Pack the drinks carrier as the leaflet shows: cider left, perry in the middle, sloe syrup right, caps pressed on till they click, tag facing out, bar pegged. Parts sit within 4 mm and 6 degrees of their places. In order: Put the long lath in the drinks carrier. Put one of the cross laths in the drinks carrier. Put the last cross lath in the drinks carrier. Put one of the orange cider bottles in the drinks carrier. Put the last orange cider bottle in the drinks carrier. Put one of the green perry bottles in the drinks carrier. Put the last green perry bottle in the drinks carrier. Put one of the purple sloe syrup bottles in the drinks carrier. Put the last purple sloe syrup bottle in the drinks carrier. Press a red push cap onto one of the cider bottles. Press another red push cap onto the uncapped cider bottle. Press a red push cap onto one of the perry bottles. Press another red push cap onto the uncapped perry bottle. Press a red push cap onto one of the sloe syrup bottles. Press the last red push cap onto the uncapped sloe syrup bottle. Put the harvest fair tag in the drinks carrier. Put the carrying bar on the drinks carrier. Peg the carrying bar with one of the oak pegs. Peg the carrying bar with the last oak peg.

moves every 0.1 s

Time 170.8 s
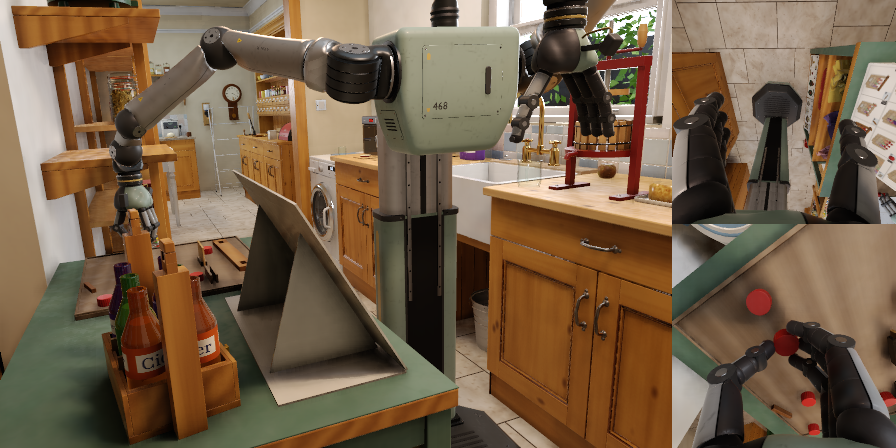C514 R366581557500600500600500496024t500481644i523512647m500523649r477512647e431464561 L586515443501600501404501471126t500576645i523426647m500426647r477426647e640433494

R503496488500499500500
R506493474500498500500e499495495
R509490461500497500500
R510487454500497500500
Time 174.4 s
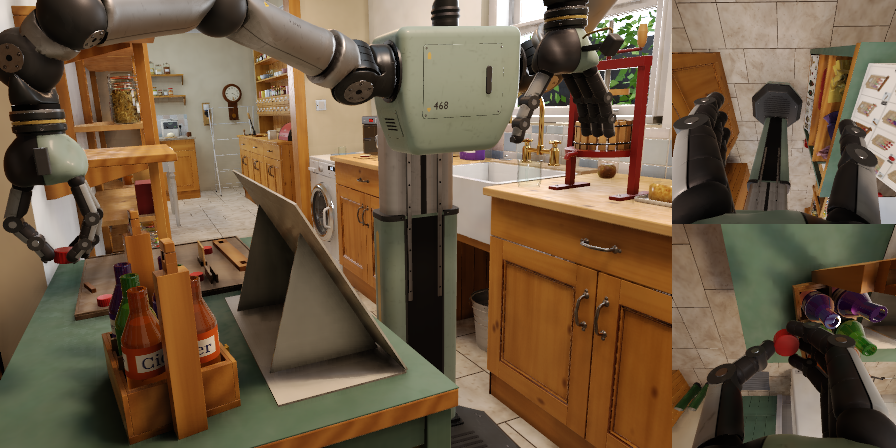C514 R409542400500600500589500545024t500481644i523512647m500523649r477512647e452458467 L586515443501600501404501471126t500576645i523426647m500426647r477426647e640433494

R542485473500496500500
R545485477500496500500
R545486479499497500500
R540490482499497500500
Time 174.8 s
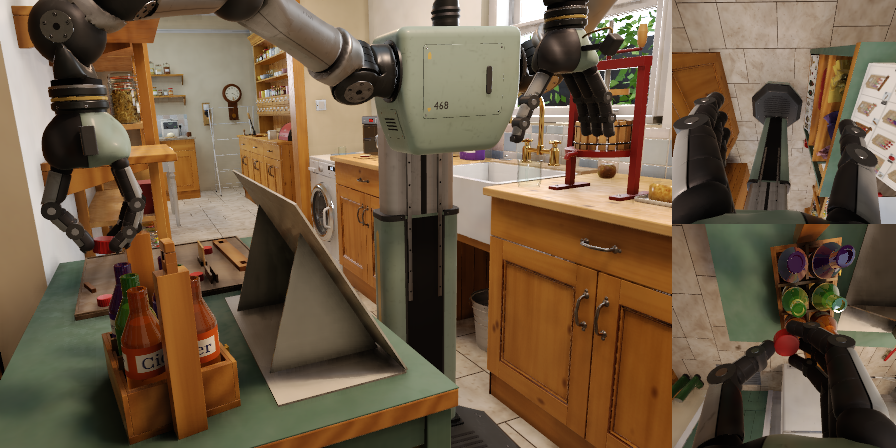C514 R429536390500600500587500550024t500481644i523512647m500523649r477512647e460453462 L586515443501600501404501471126t500576645i523426647m500426647r477426647e640433494

R531495487
R521503493500498500500
R511512497
R503514501
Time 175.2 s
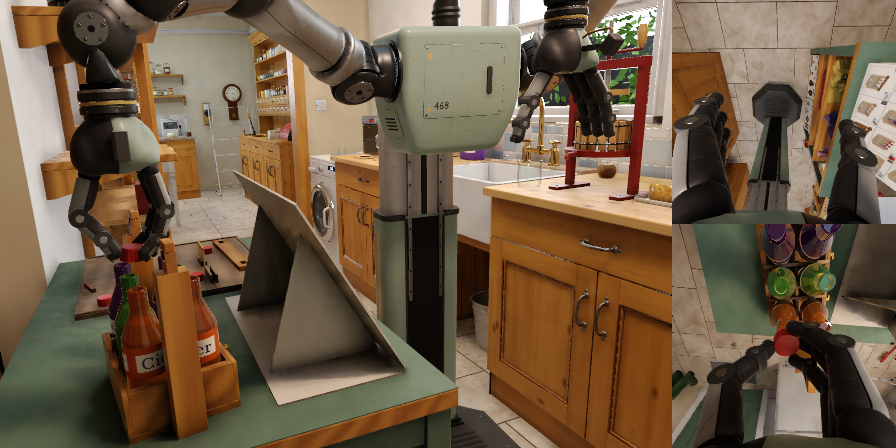C514 R436539386500600500586500552024t500481644i523512647m500523649r477512647e464453460 L586515443501600501404501471126t500576645i523426647m500426647r477426647e640433494

hold
R501500502
hold
R502498502
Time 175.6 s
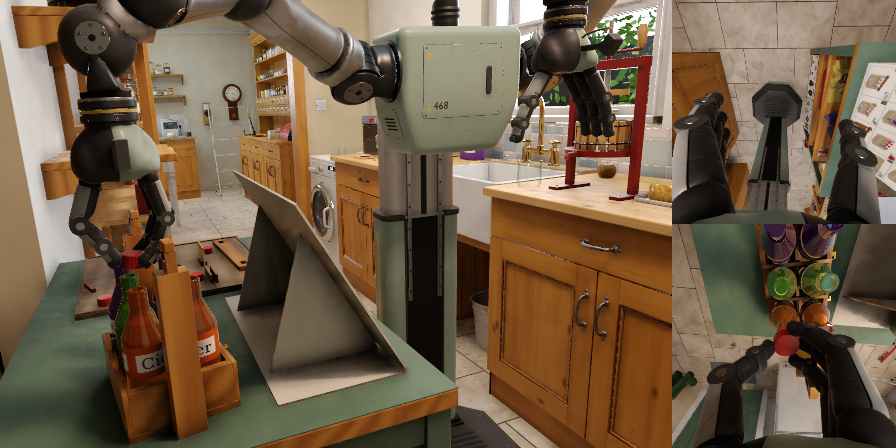C514 R436541386500600500586500552024t500481644i523512647m500523649r477512647e463453460 L586515443501600501404501471126t500576645i523426647m500426647r477426647e640433494

hold
hold
R501498502
hold
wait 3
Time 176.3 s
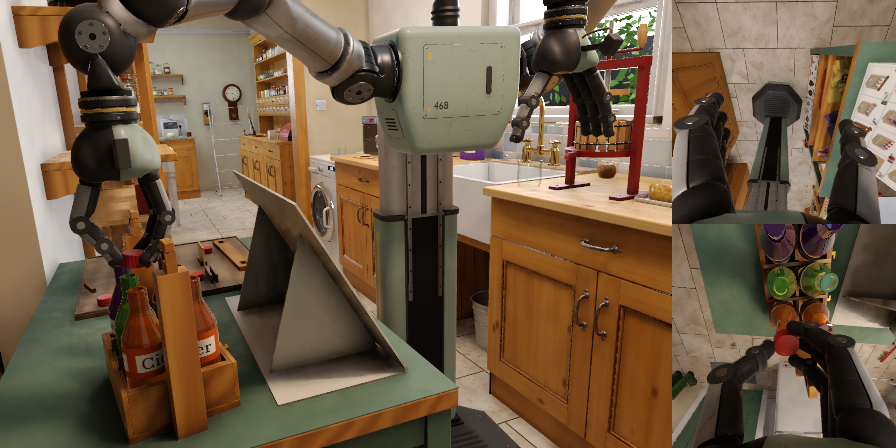C514 R436540386500600500586500552024t500481644i523512647m500523649r477512647e463453460 L586515443501600501404501471126t500576645i523426647m500426647r477426647e640433494

hold
hold
R499506500503501495500
R498513498505500492500
R500516498504499494500
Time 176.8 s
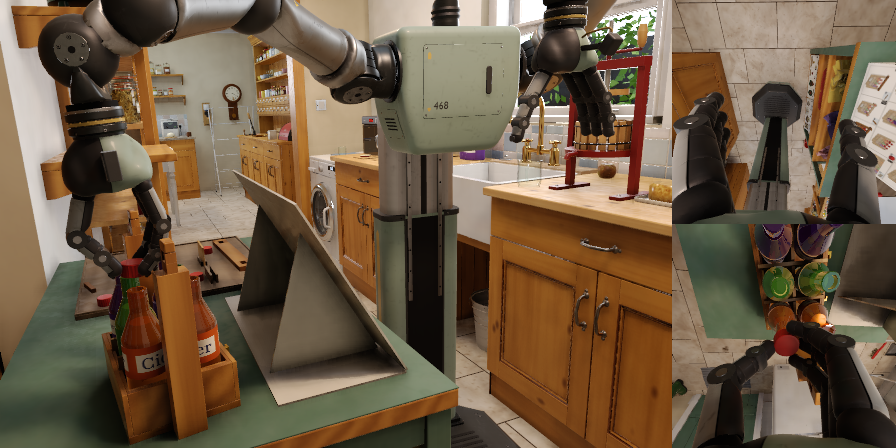C514 R436544385507600505585491551024t500482644i523512647m500523649r477511647e467459455 L586515443501600501404501471126t500576645i523426647m500426647r477426647e640433494

R501515500e503514494
R500512502e498505500
R500508504
R501508503
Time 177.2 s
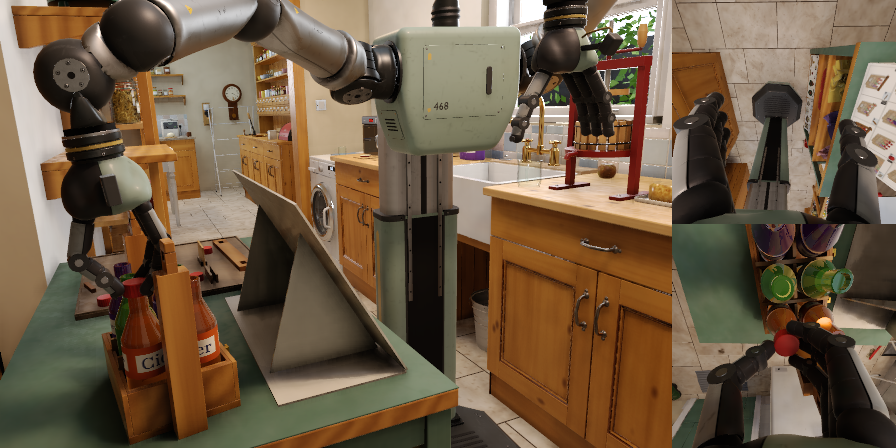C514 R436550385508599506585490551024t500482644i523512647m500523649r477511647e467462454 L586515443501600501404501471126t500576645i523426647m500426647r477426647e640433494

R501509502
R501505501
R501502502
R501497503
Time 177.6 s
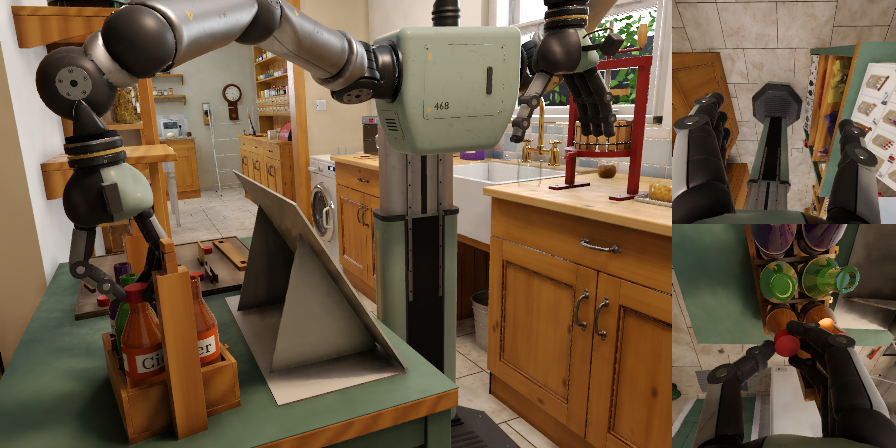C514 R436551385508600506585490552023t500482644i523512647m500523649r477511647e467463454 L586515443501600501404501471126t500576645i523426647m500426647r477426647e640433494

R501492503e502495500
R501489502e503494500
R502487502
R502490502
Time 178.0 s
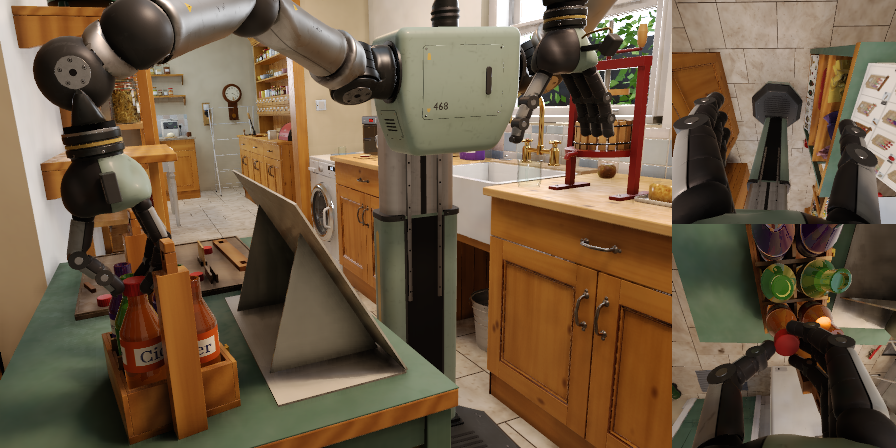C514 R436548385508600506585490552024t500482644i523512647m500523649r477511647e467460455 L585515443501600501404501471126t500576645i523426647m500426647r477426647e640433494

hold
R501496502
hold
hold
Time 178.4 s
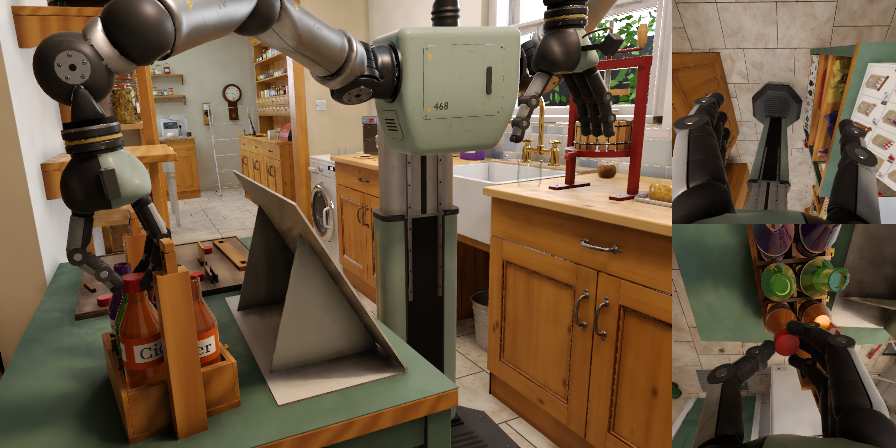C514 R436547385508600506585490552024t500482644i523512647m500523649r477511647e467460455 L586515443501600501404501471126t500576645i523426647m500426647r477426647e640433494

R501497503
hold
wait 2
R501503502t500497501m500488497
R501507502t500499500m500496499
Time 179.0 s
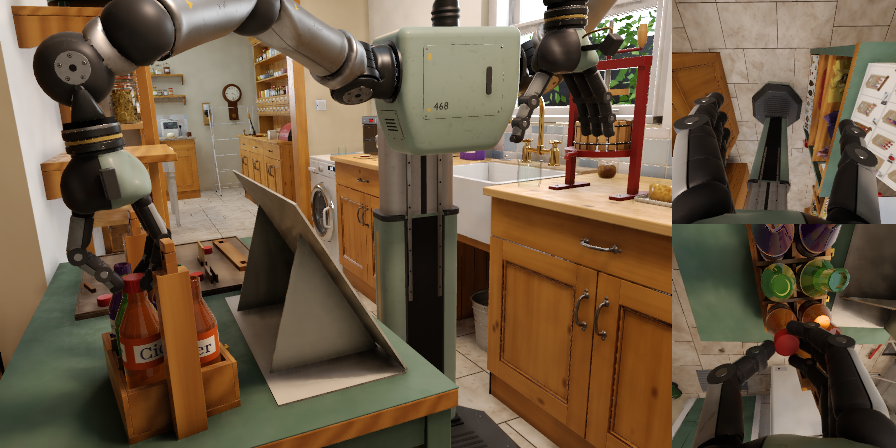C514 R436548385508600506585490552024t500481645i523512647m500523649r477511647e467460455 L586515443501600501404501471126t500576645i523426647m500426647r477426647e640433494

R501506503t500501500m500501500
R502503502t500503499i500501500r500501500
Rt500501499i500502500m500502500r500502500
R501499502m500501500
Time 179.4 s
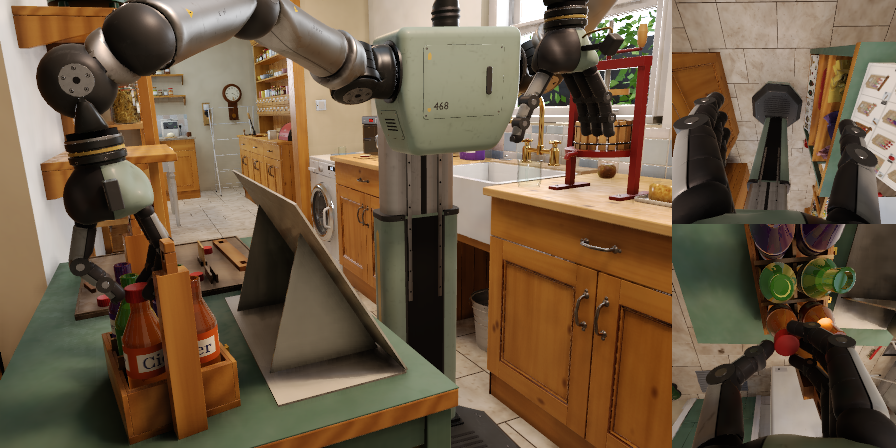C514 R436550385508600506585490551027t500480645i523513647m500525649r477512647e466461455 L586515443501600501404501471126t500576645i523426647m500426647r477426647e640433494

R500498502t500497500i500504500m500503500r500504500
Rt500492500i500509500m500504499r500508500
R501497502t500490500i500513499m500505497r500514499
Rt500488501i500514500m500504498r500514500
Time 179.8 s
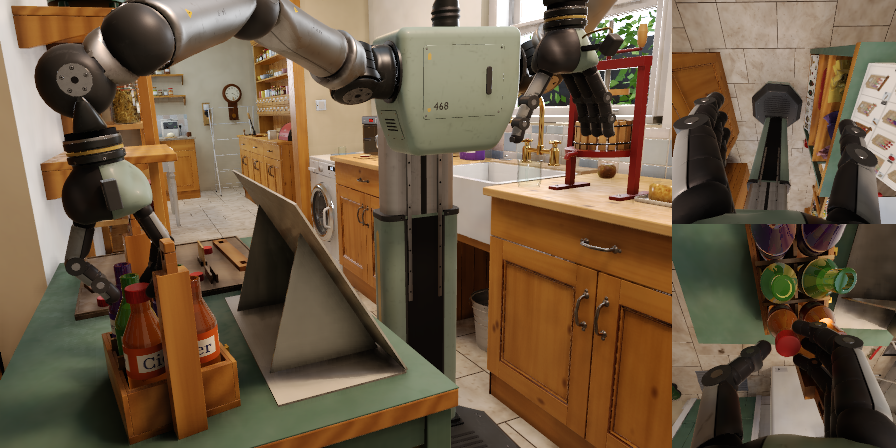C514 R436550385508600506585490551037t500474645i523520647m500529648r477520647e466461455 L586515443501600501404501471126t500576645i523426647m500426647r477426647e640433494

Rt500492501
Rt500496500i500505500m500500499
R501498502t500500499
Rt500501500
R501497503t500501500
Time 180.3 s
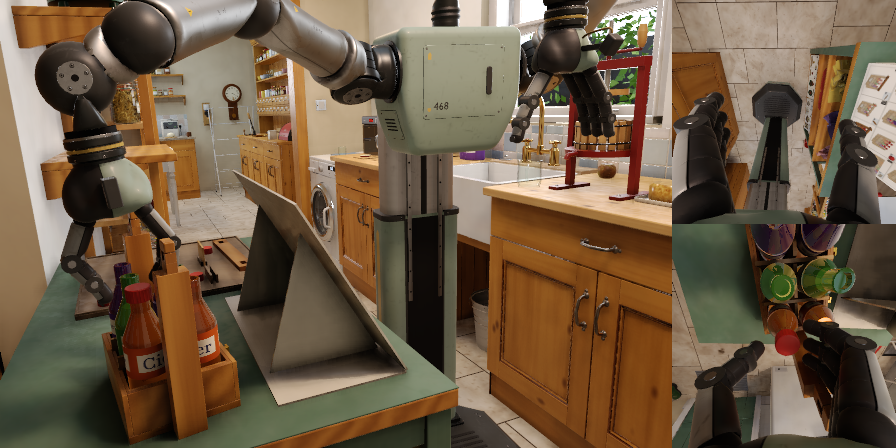C514 R436550385508600506585490551044t500468645i523530647m500530646r477529647e466461455 L586515443501600501404501471126t500576645i523426647m500426647r477426647e640433494

R500488504
R499480508
R495478516
R491482524
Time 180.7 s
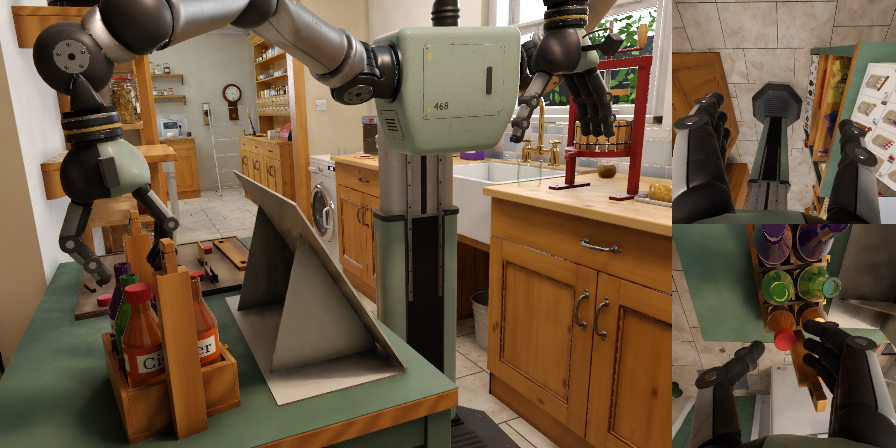C514 R435544388508600505585490552044t500468645i523530647m500530646r477529647e465456458 L586515443501600501404501471126t500576645i523426647m500426647r477426647e640433494

R490486526
R491490522
R495494513
hold
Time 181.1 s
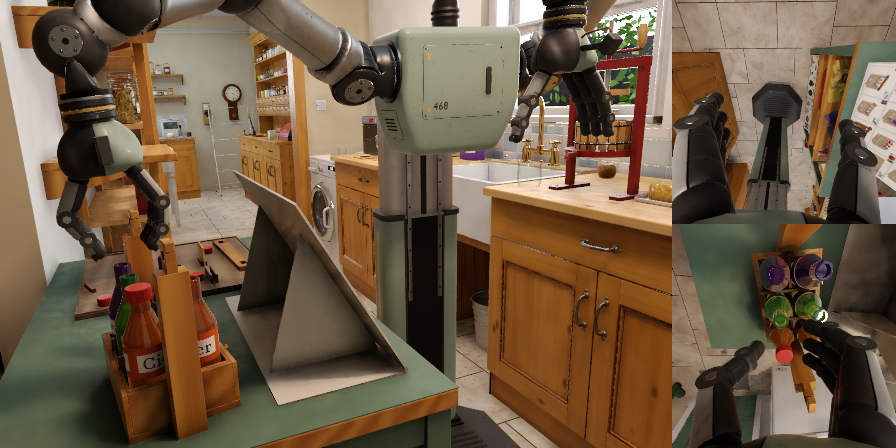C514 R430539396508600505585490551044t500468645i523530647m500530646r477529647e460450464 L585515443501600501404501471126t500576645i523426647m500426647r477426647e640433494

hold
hold
B499500501
B490502505
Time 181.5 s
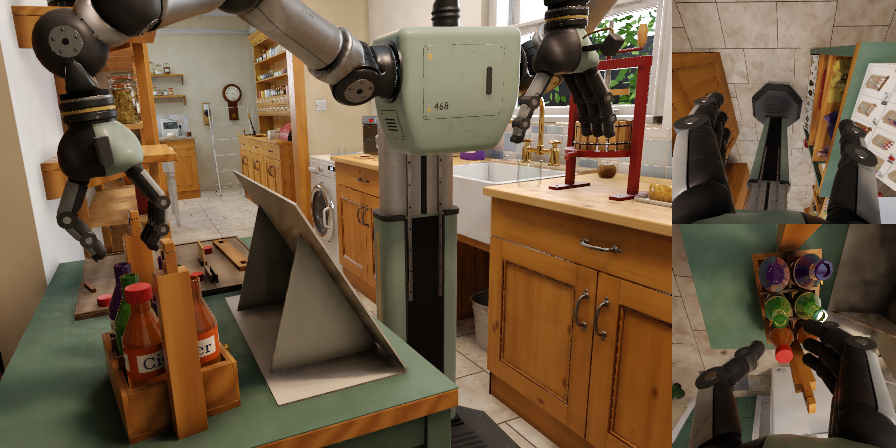C514 R430540396508600506585490552044t500468645i523530647m500530646r477529647e460450464 L586515443501600501404501471126t500576645i523426647m500426647r477426647e640433494

R501498503 B476504513
B462506521
B455507524
B457507523
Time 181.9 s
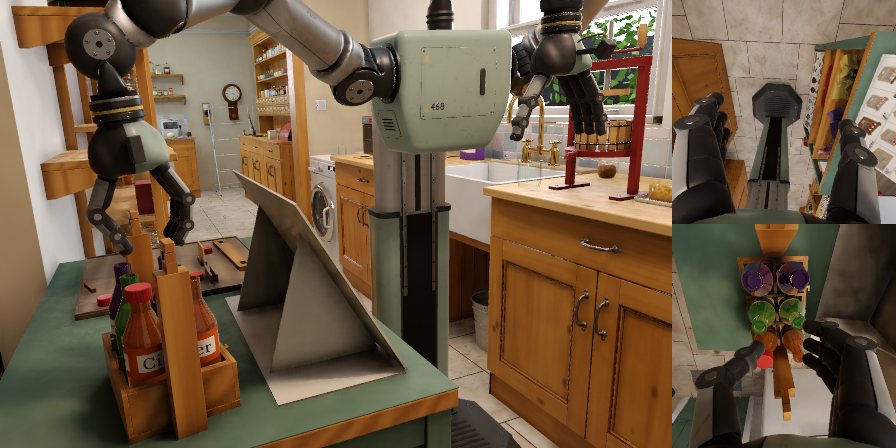C514 R438539404508599506582490556044t500468645i523530647m500530646r477529647e463449474 L590515459501600501406501465126t500576645i523426647m500426647r477426647e642432514

B469505517
B486502508
hold
hold
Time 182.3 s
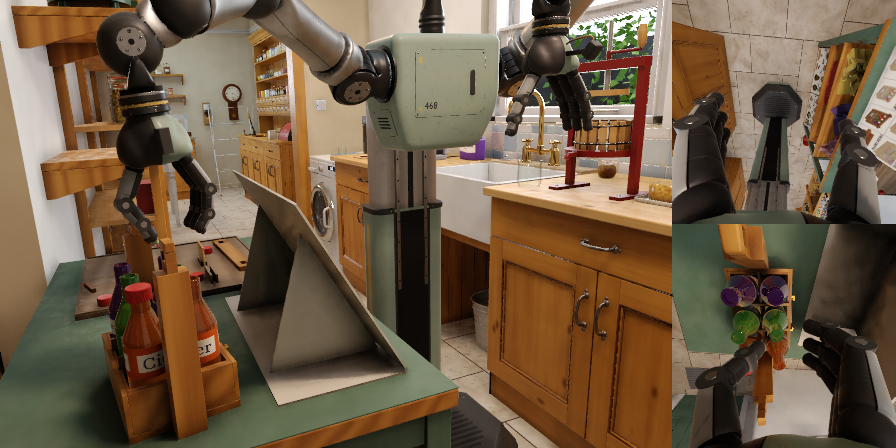C514 R441539409508600506580490559044t500468645i523530647m500530646r477529647e465450478 L592515469501600500407501463126t500576645i523426647m500426647r477426647e641433524

hold
hold
hold
hold
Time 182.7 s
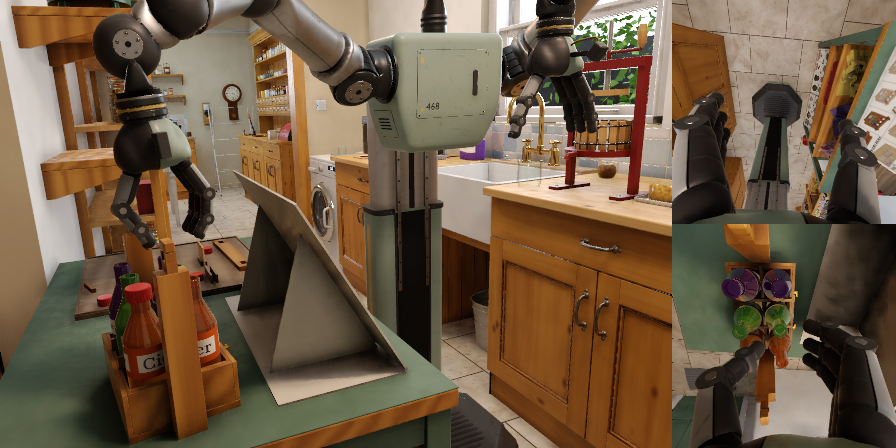C514 R441539408508600506580490559044t500468645i523530647m500530646r477529647e465449478 L592515468501600501407501463126t500576645i523426647m500426647r477426647e642433524

hold
hold
hold
R502498515t500499500i500501500m500501500r500502500
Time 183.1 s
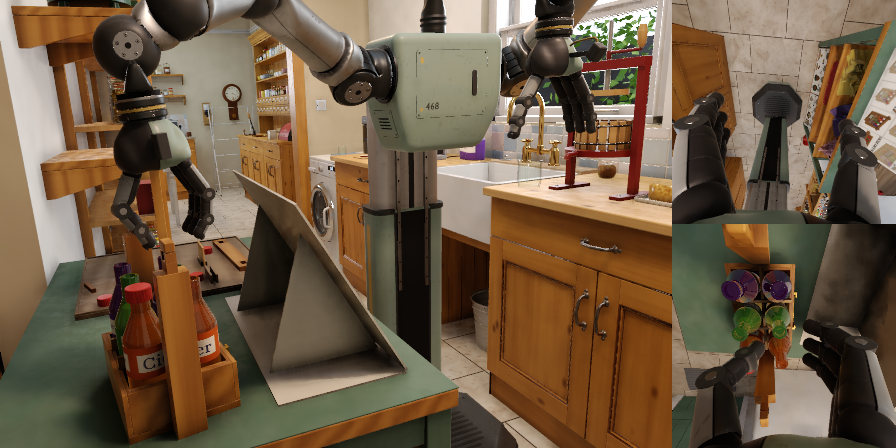C514 R441540408508599507580490559044t500468645i523530647m500530646r477529647e465450478 L592515468501600501407501463126t500576645i523426647m500426647r477426647e641433524

R502496531
R503496544499499501500
R503498550499498501500
R501500552499498501500
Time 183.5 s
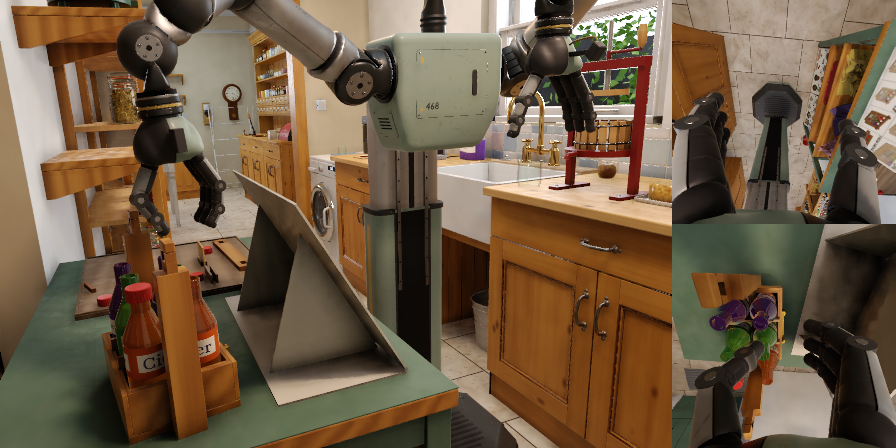C514 R441539424507600505580492560045t500468645i523531647m500531646r477531647e452443494 L592515469501600501407501463126t500576645i523426647m500426647r477426647e642433524

R498502551
R493506549500499501500
R486509547500498501500
R478513544500498501500e488498532
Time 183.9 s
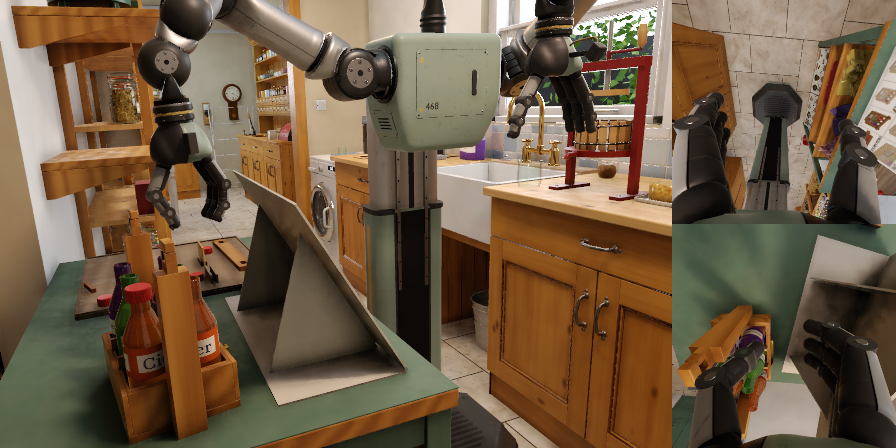C514 R437542445505600504578493562045t500468645i523531647m500531646r477531647e439443514 L592515468501600501407501463126t500576645i523426647m500426647r477426647e641433524

R471516539500498502500
R465518532
R462520527499499501500
R461522524499498501500
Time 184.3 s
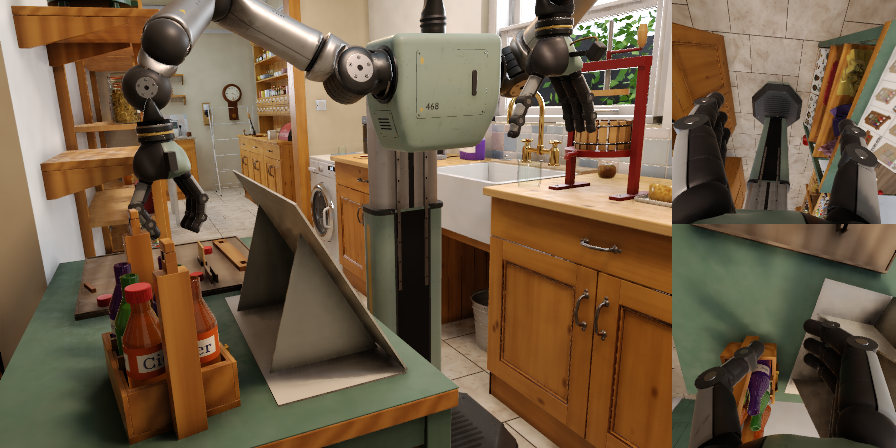C514 R422551459504600503577495563045t500468645i523531647m500531646r477531647e435443523 L592515468501600501407501463126t500576645i523426647m500426647r477426647e641433524

R460522523499498502500
R460522523499498502500
R461521523
R461521523499499501500
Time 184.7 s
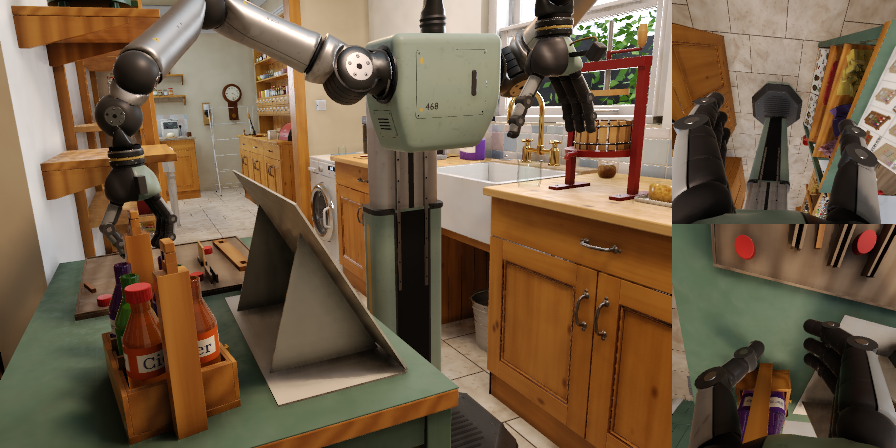C514 R404561468502600502575497566045t500468645i523531647m500531646r477531647e433447524 L592515468501600501407501463126t500576645i523426647m500426647r477426647e642433524

R460521523498498502500
R460522523
R462521522499499501500
R468521519499499501500
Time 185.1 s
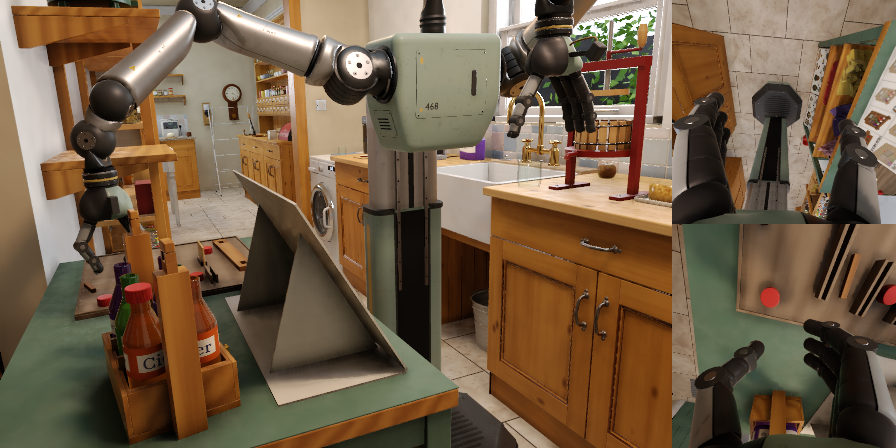C514 R386571476501600501574499567045t500468645i523531647m500531646r477531647e430454524 L592515468501600501407501463126t500576645i523426647m500426647r477426647e642433524

R475520515
R485520509
R495519504500500501500
R500512502
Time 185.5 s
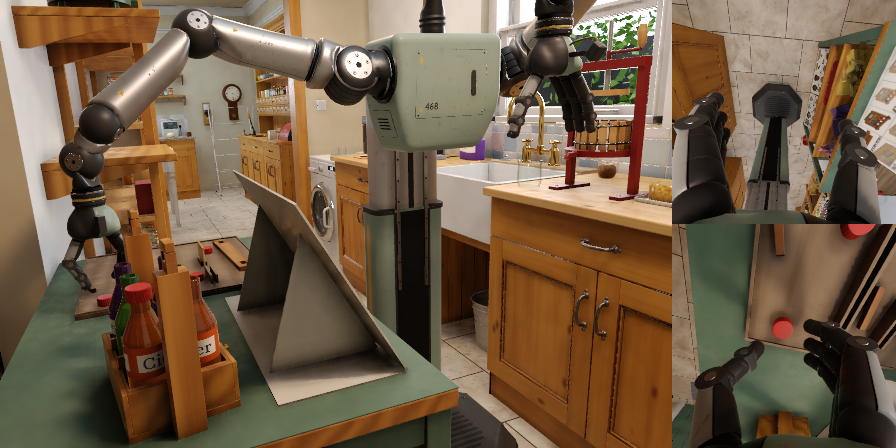C514 R378580480501600500574499568045t500468645i523531647m500531646r477531647e428461522 L592515468501600501407501463126t500576645i523426647m500426647r477426647e642433524

hold
R501499502
hold
hold
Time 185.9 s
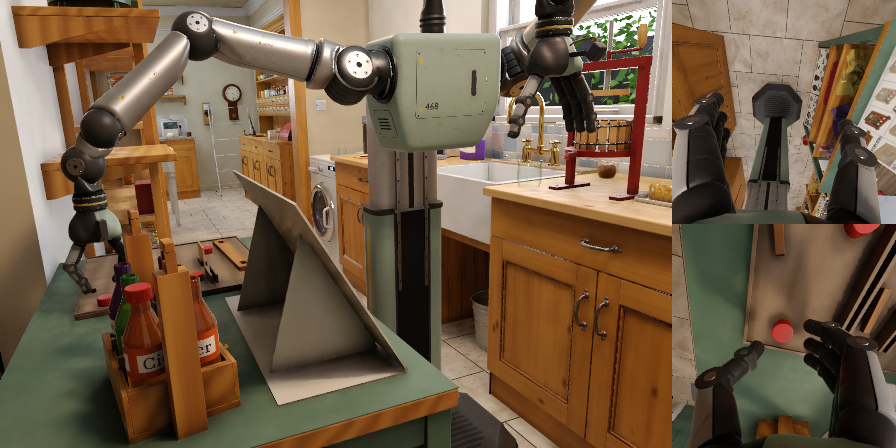C514 R378581480500600500574500568045t500468645i523531647m500531646r477531647e427462522 L592515468501600501407501463126t500576645i523426647m500426647r477426647e642433524

hold
hold
hold
R499503502
R498508502
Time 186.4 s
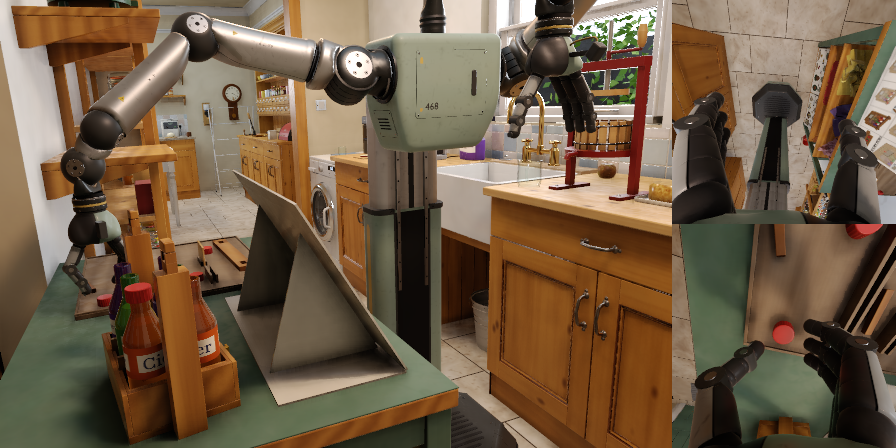C514 R378582480500600500574500568045t500468645i523531647m500531646r477531647e427463521 L592515468501600501407501463126t500576645i523426647m500426647r477426647e642433524

R499511502499499501500
R499511502
R500510501500500500500
R500507501
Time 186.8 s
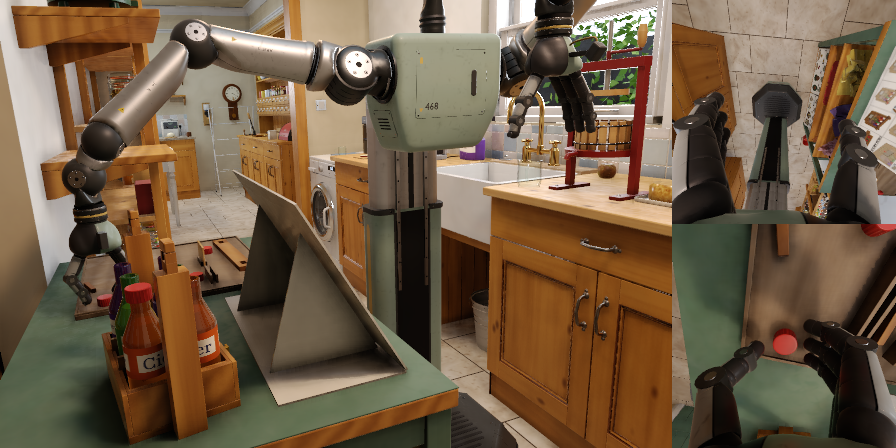C514 R377587480500600500573500568045t500468645i523531647m500531646r477531647e427466520 L592515468501600501407501463126t500576645i523426647m500426647r477426647e642433524

R501503501
hold
hold
hold
Rt500511500i500491502m500490501r500489501
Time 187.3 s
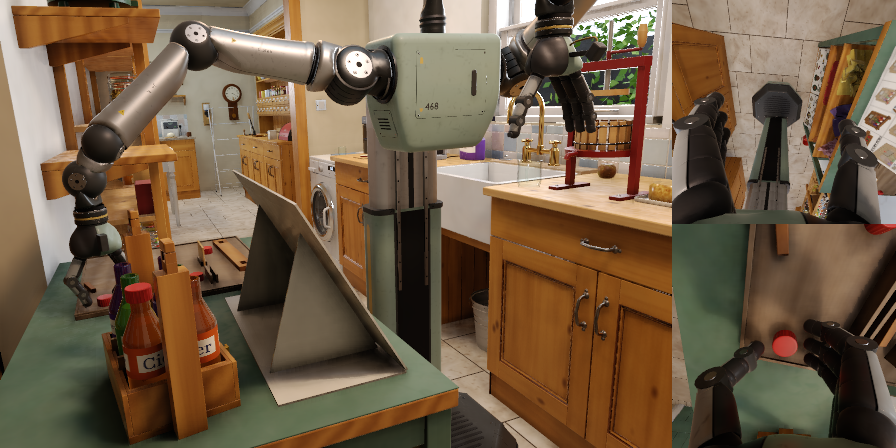C514 R377588480500600500573500568045t500468645i523530647m500531646r477531647e427467520 L592515468501600501407501463126t500576645i523426647m500426647r477426647e642433524

Rr500490501
Ri500490501m500489501r500489501
Ri500487499m500490500r500488499
Rt500503500i500489498m500490499r500489499
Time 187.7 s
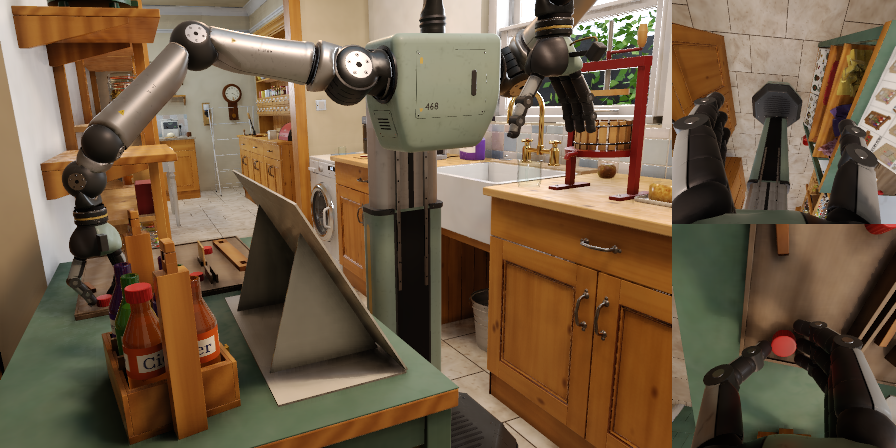C514 R377588480500600500573500568026t500476645i523517648m500520648r477517648e427467520 L592515468501600501407501463126t500576645i523426647m500426647r477426647e642433524

Rt500505500m500487497
Rt500507499
Rt500510498
Rt500513497
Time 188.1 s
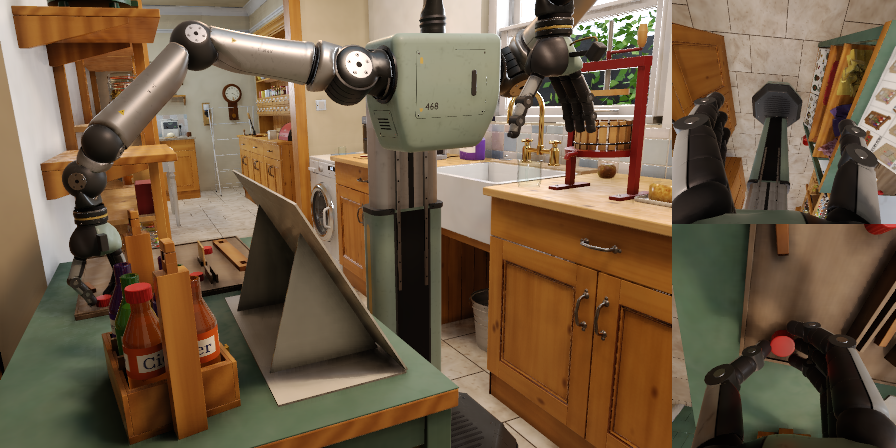C514 R377588480500600500573500568024t500477646i523512647m500519648r477511647e427467520 L592515468501600501407501463126t500576645i523426647m500426647r477426647e642433524

Rt500515495
Rt500515494
hold
hold
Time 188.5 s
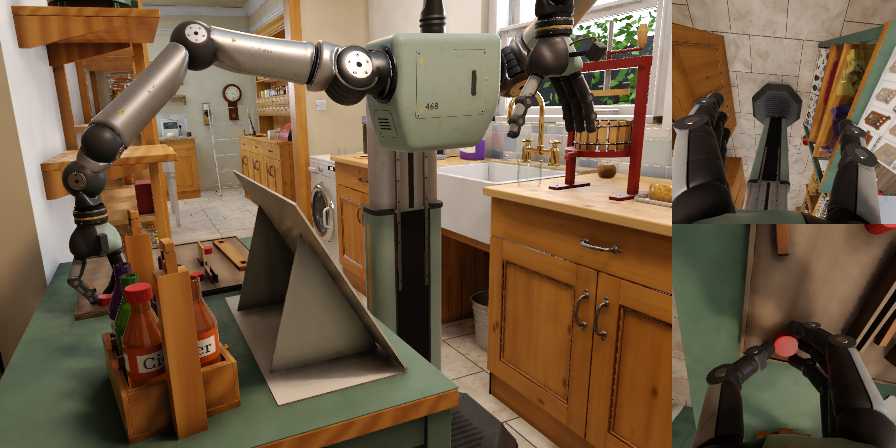C514 R377588480500600500573500568024t500481644i523512647m500522649r477511647e427467520 L592515468501600501407501463126t500576645i523426647m500426647r477426647e642433524

R501495502
R501491502
R500486501
R501484501
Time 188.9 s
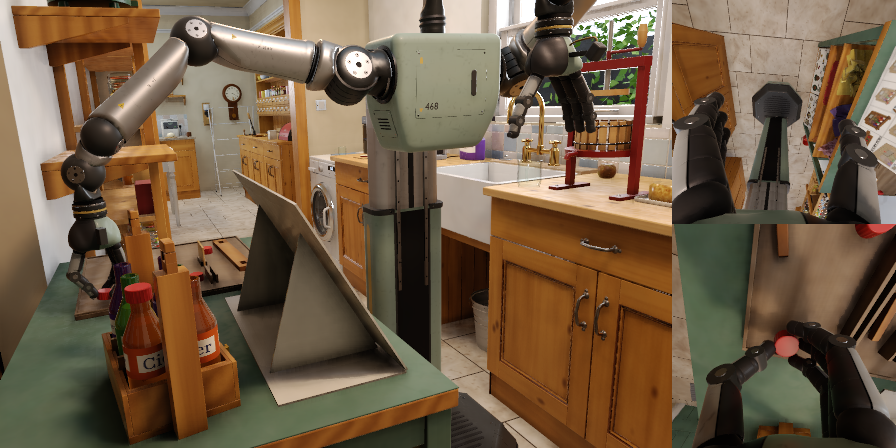C514 R377584480500600500573500568024t500482644i523512647m500523649r477511647e427465521 L592515468501600501407501463126t500576645i523426647m500426647r477426647e642433524

R501485502
R501489502
R500494501
hold
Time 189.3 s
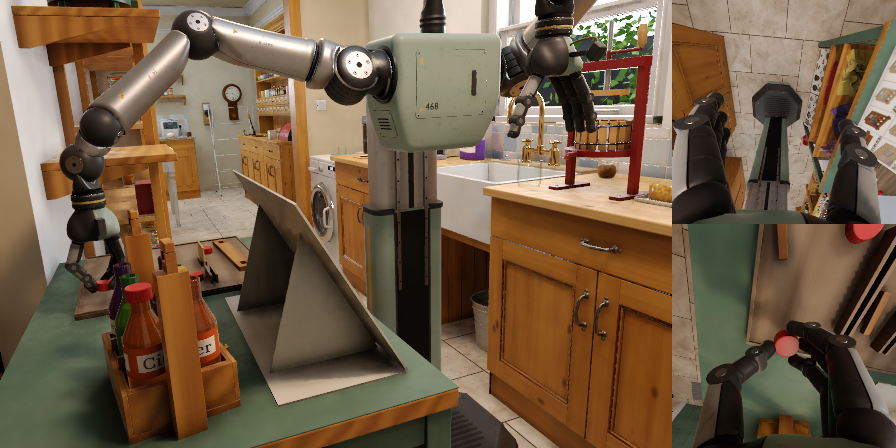C514 R377580480500600500573500568024t500482644i523512647m500523649r477511647e428461522 L592515468501600501407501463126t500576645i523426647m500426647r477426647e642433524

hold
hold
R512494494500502500500
R524488486500504500500
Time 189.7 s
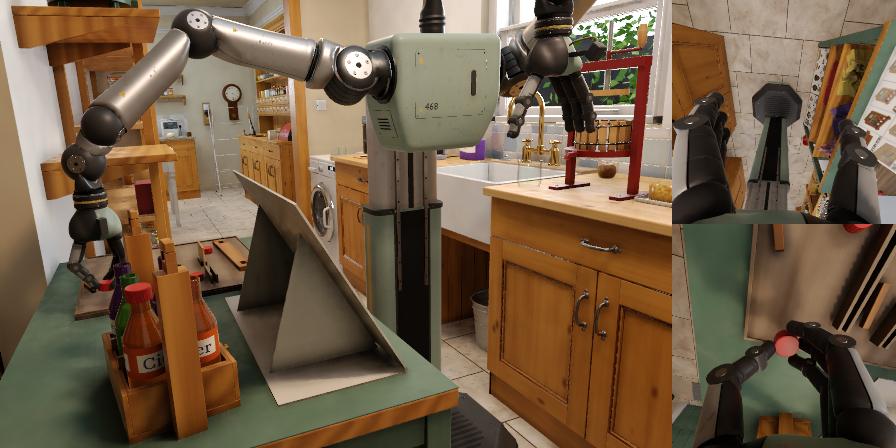C514 R381579478500600500575500567024t500482644i523512647m500523649r477511647e428461522 L592515468501600501407501463126t500576645i523426647m500426647r477426647e642433524

R534483479500505500500
R540481475500506500500
R543480474500508500500
R543480473500508500500
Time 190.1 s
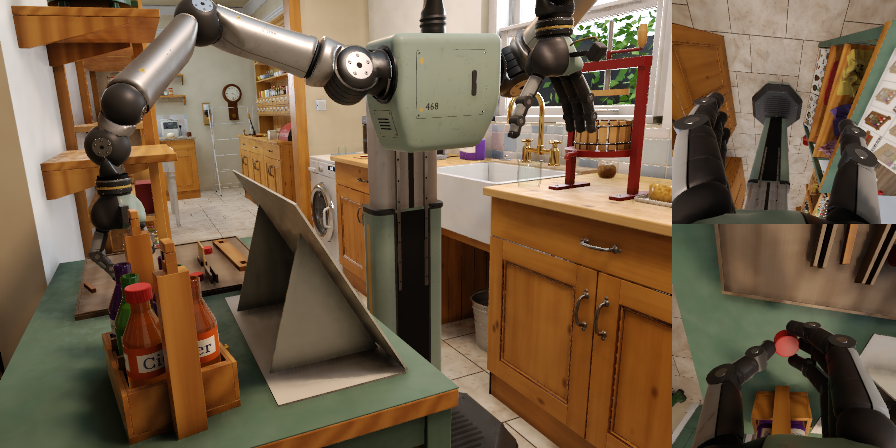C514 R398571468499600500581501559024t500482644i523512647m500523649r477511647e430455523 L592515468501600501407501463126t500576645i523426647m500426647r477426647e642433524

R543480473500508500500
R543480474500509499500e500502496
R544480474500510499500
R544480473500510500500
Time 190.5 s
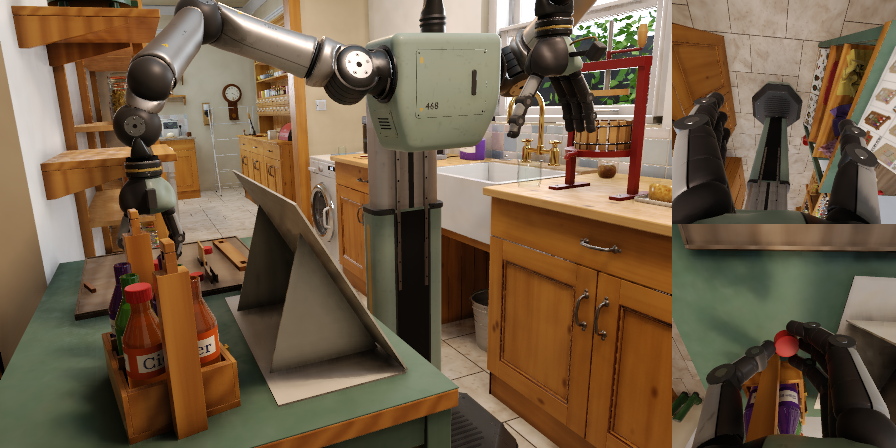C514 R417563456499600500588501547024t500482644i523512647m500523649r477511647e430454522 L592515468501600501407501463126t500576645i523426647m500426647r477426647e641433524

R543481474500509500500
R543480473500509499500
R542480473500510499500e504510478
R540480472500510500500e510499473
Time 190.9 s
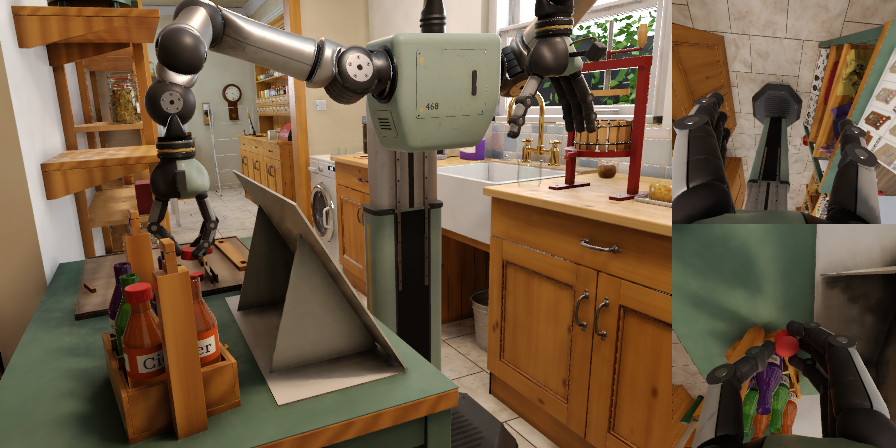C514 R436555444499600500594501533024t500482644i523512647m500523649r477511647e431457515 L592515468501600501407501463126t500576645i523426647m500426647r477426647e641433524

R535481470500509500500e515493469
R529481469500508500500e518492468
R523480466500508499500e522490467
R517479461499508499500e531481463
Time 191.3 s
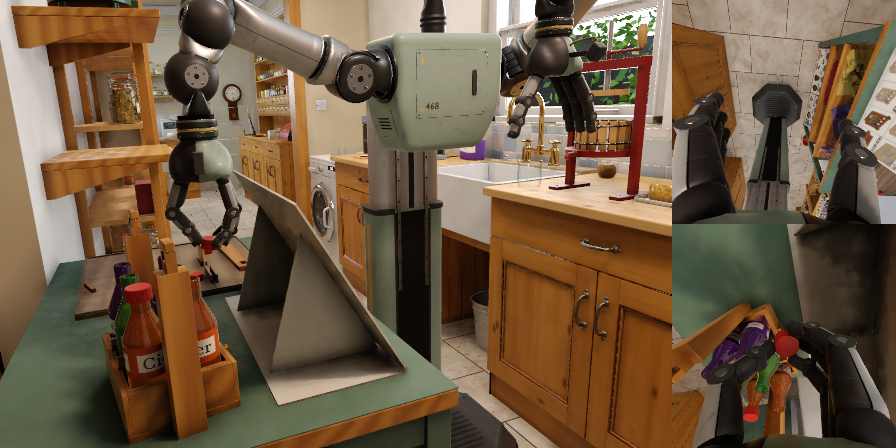C514 R448547429499600500598501521024t500482644i523512647m500523649r477511647e440453502 L592515468501600501407501463126t500576645i523426647m500426647r477426647e642433524

R511479457499508499500e538480460
R506479454499508500500
R502480452499508500500
R498481452500507500500
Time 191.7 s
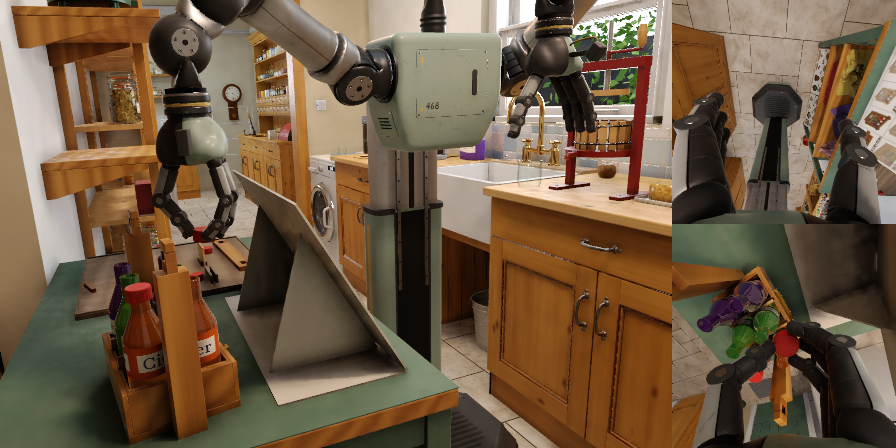C514 R451539408499600500600500509024t500482644i523512647m500523649r477511647e458447485 L592515468501600501407501463126t500576645i523426647m500426647r477426647e642433524

R497484457500506500500
R498489466499505500500
R499498479
R499509491499501500500
